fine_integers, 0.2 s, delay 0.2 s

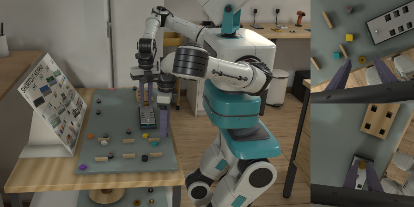R 387 -113 57, 0 0 -100, -98 -20 0, 22. L 325 111 42, 0 0 -100, -26 -96 0, 66. Base. Camera 460 1183 653, -8 -90 -42, -100 8 1
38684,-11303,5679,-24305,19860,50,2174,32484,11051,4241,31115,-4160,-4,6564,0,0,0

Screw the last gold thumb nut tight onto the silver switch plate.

38685,-11304,5691,-24194,20077,20,3673,32483,11052,4242,31101,-4180,18,6564,-3,1,0
